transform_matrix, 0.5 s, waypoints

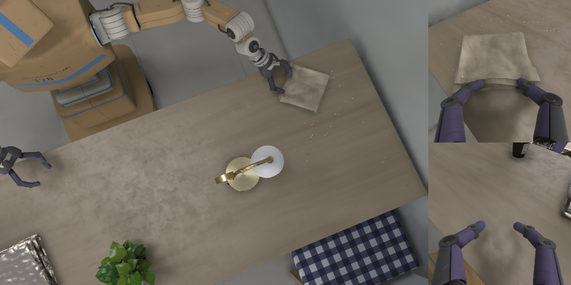R 486 -141 837, 56 44 -70, 62 -79 0, 50, tips 0 -33 146, 0 33 146. L 467 798 767, 53 52 -67, 71 -71 1, 61, tips 0 39 146, 0 -38 147. Camera 772 382 1937, -16 6 -99, 36 93 0
right matrix: 0.550 0.617 0.563 0.486 0.430 -0.787 0.442 -0.141 0.716 -0.001 -0.698 0.837; gripper: 0.050; thumb: 0.000 -0.033 0.146; index: 0.000 0.033 0.146
left matrix: 0.469 0.707 0.530 0.467 0.476 -0.707 0.523 0.798 0.745 0.007 -0.668 0.767; gripper: 0.061; thumb: 0.000 0.039 0.146; index: 0.000 -0.038 0.147

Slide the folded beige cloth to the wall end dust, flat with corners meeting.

right thumb: 0.000 -0.034 0.146
left matrix: 0.416 0.779 0.469 0.480 0.524 -0.627 0.577 0.792 0.744 0.005 -0.669 0.766; gripper: 0.062; index: 0.000 -0.039 0.147
